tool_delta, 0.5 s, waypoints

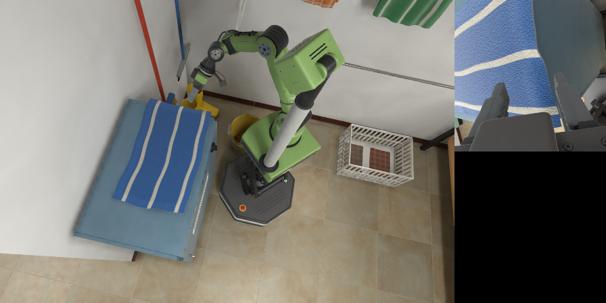R -87 1086 688, -45 79 -42, 19 54 82, 58. Camera 2282, 6 93 37, 100 -6 0

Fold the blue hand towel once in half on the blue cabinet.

R522521549541503515499
